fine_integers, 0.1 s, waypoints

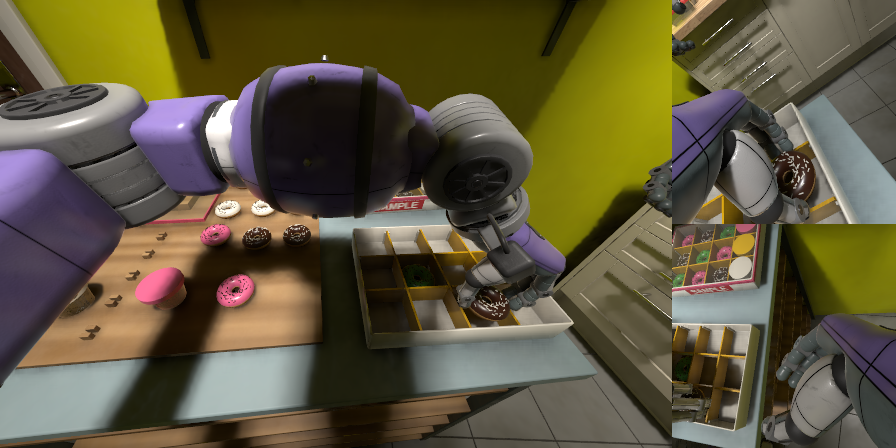R 411 -440 181, -41 68 -61, 81 -3 -59, 39, tips 15 20 124, 21 74 125, 4 74 125, -12 75 122. L 368 -222 58, 0 0 -100, -1 100 0, 50, tips 15 -13 124, 24 -77 126, 7 -78 126, -10 -42 60. Base. Camera 220 -6 325, 76 -5 -65, -7 -100 0
41127,-44013,18112,-17834,-13355,-1064,3929,1473,1972,12442,2057,7377,12515,425,7425,12506,-1221,7538,12163,36782,-22166,5824,81,-31387,-9,4953,1496,-1285,12443,2376,-7714,12582,668,-7762,12570,-1001,-4157,5986,0,0,0

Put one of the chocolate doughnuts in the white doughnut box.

41103,-43941,18199,-17910,-13409,-1052,3925,1488,1968,12453,2054,7396,12518,426,7411,12528,-1225,7628,12158,36769,-22166,5410,32,-31329,46,3457,1498,-1776,12374,2359,-7543,12570,662,-7364,12501,-999,-4159,5978,24,-26,3
